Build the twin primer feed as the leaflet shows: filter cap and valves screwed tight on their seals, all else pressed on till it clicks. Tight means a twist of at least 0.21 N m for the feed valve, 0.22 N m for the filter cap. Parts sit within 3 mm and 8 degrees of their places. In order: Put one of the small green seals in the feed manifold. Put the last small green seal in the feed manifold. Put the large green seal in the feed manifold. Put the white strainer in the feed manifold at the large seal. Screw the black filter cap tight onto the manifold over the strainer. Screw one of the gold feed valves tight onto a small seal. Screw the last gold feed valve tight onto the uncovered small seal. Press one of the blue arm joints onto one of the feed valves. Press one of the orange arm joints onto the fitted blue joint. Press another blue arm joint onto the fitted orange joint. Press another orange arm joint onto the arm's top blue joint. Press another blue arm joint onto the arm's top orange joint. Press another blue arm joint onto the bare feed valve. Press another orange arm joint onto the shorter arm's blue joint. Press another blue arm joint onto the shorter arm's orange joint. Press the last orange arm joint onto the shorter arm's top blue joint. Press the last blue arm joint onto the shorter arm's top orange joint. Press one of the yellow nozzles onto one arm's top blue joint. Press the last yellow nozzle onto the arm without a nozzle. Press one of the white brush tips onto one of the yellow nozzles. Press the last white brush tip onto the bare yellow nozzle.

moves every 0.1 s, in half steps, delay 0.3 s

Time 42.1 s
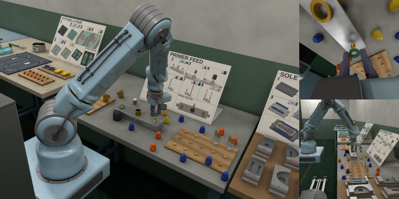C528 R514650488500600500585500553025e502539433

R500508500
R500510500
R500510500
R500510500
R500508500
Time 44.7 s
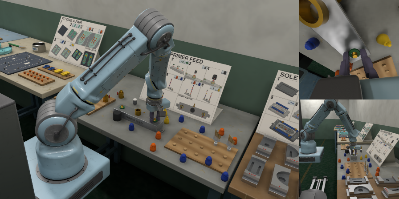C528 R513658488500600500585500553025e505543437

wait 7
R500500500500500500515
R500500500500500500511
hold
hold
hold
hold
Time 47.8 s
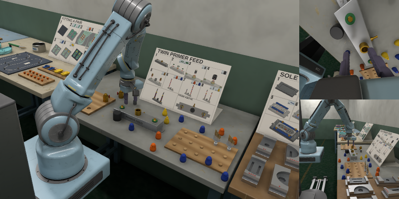C528 R481643502500600500577500563042e487532446

R421500535500492500500
R418500537500492500503
R416500537500490502500e472514544
R418500537500490502500
R421500535500490500500
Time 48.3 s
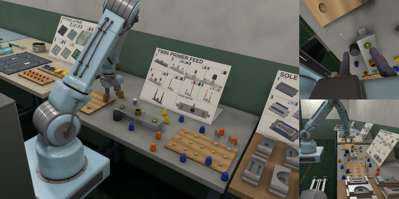C528 R456643512500600500571500571048e476534460

R418500537500490500503
R418500537500490500500
R418498537500490500500e464522545
R418500537500490500500
R418502539500490500500
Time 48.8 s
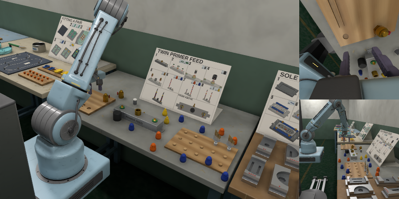C528 R436643521500600500564500577052e468537470

R418502539502492500500
R418500537502492500500
R421504535
R425514533
R448532525
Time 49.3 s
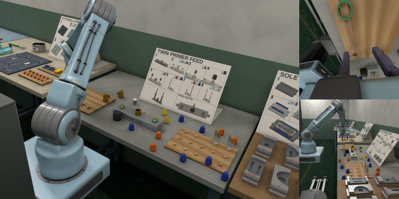C528 R414643531500600500557500582052e457543482

R473548514
R493546505e498532524
R498536500
R500518500
hold
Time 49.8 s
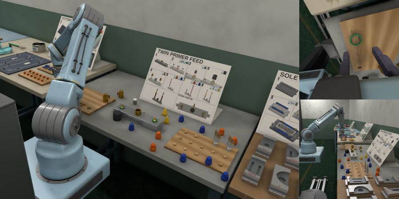C528 R398649538500600500555500583052e445551491

hold
hold
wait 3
R500504500
R502508500
R502514500
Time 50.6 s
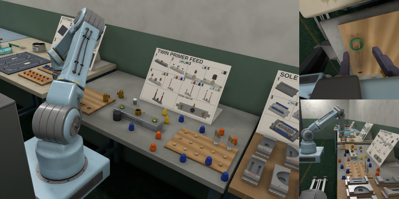C528 R397654539500600500555500583052e445555494

R500518500
R500520500
R500520500
R500520500
R500518500
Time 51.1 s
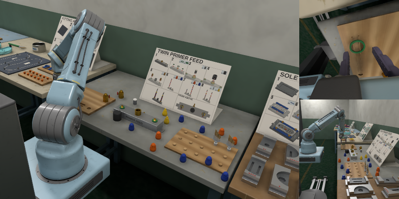C528 R397657539500600500555500583052e445556495

R500514500
R500508500
R500504500
R500502500
hold
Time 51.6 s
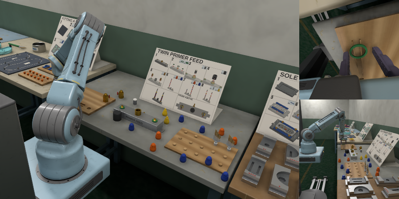C528 R397662539500600500555500583052e444559497

hold
R500500500500500500492
hold
hold
hold
R500500500500500500492
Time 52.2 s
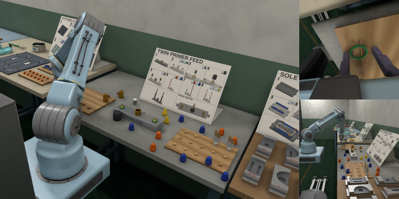C528 R397662539500600500555500583047e444559497

hold
hold
hold
R500500500500500500494
hold
hold
